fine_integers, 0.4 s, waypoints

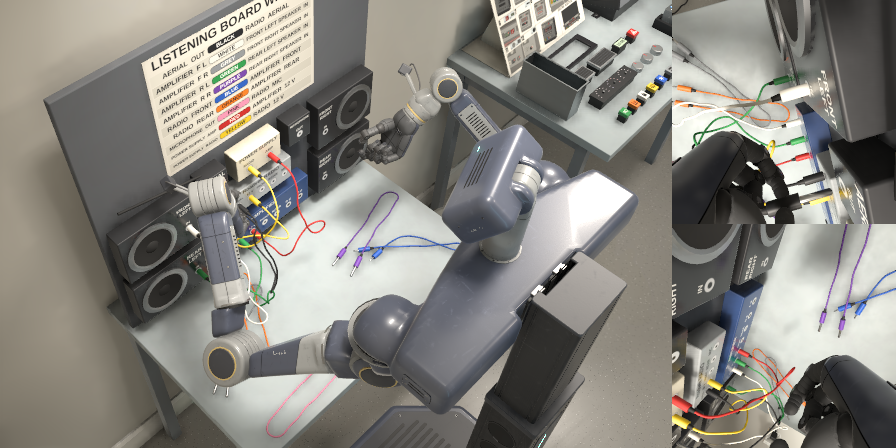R 494 -164 355, 27 96 -7, 7 -9 -99, 12, tips 17 27 107, 17 66 108, 6 43 74, -10 40 66, -21 39 60. L 590 117 318, 40 -81 -43, 10 -43 90, 2, tips 16 -34 106, 20 -56 108, 6 -46 62, -10 -43 55, -22 -42 50. Base. Camera -272 718 1571, 42 -45 -79, -71 -70 2
49375,-16374,35486,-16380,1505,-2857,1239,1748,2741,10666,1726,6618,10819,623,4343,7387,-967,4023,6589,-2096,3942,5960,58971,11663,31786,20021,3640,3517,165,1608,-3430,10623,1952,-5626,10826,630,-4564,6185,-977,-4299,5528,-2176,-4225,5021,0,0,0

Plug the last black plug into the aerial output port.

49347,-16378,35500,-16378,1502,-2856,1191,1762,2812,10718,1717,6588,10815,621,4321,7378,-970,4024,6517,-2156,3954,5894,60171,11676,31833,20060,3685,3092,43,1808,-4130,10323,2051,-4807,10310,630,-4464,6285,-1017,-4345,5571,-2212,-4224,5001,-4,1,1
